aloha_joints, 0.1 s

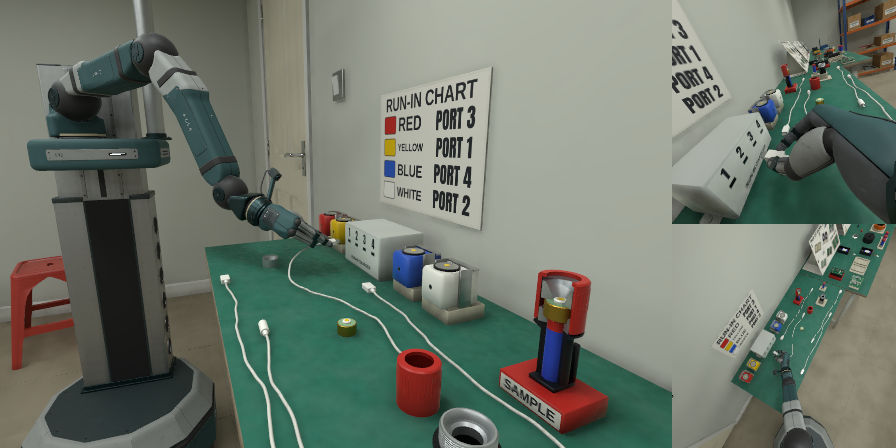R joints -46 72 81 -38 70, 550 557 865, 4 85 -52, 100 -5 0, 5, tips 17 32 124, 16 58 126, 7 45 62. Torso joints 707. Base. Camera 1272 363 1060, -94 28 -21, 29 96 -1
[-0.799, 1.253, 1.419, -0.669, 1.223, 0.05, 0.017, 0.032, 0.124, 0.016, 0.058, 0.126, 0.007, 0.045, 0.062, 0.707, 0.000, 0.000, 0.000]

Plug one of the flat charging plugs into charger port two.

[-0.799, 1.251, 1.420, -0.668, 1.223, 0.00, 0.018, 0.048, 0.119, 0.018, 0.042, 0.119, 0.007, 0.045, 0.063, 0.707, 0.000, 0.000, 0.000]
